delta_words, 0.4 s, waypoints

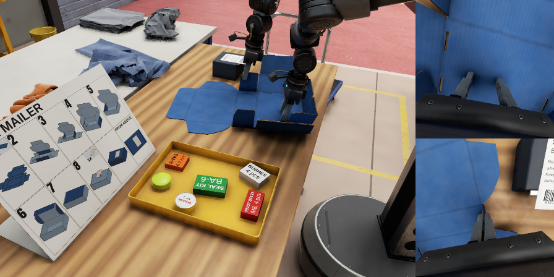R 147 567 1170, -17 98 2, 16 1 99, 2. L 272 619 979, -17 98 3, 15 0 99, 50. Base. Camera 635, 0 60 80, 100 0 0

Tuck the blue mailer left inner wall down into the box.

R right 12 up 6 tipaway 0 open 2 L down 6 tipaway 0 open 1 B500500500
